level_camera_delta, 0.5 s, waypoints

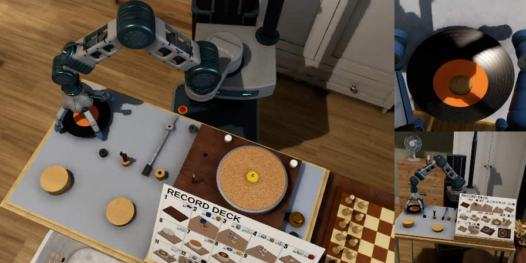R -379 1252 700, 0 100 0, -82 0 -57, 160, tips 0 -107 149, 106 0 149, 0 106 150, -106 0 150. Base. Camera 2053, 1 89 45, 100 -1 0

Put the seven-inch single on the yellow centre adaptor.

R499512500500500500500t500503502i498500501m500497502r504500502 B500500500
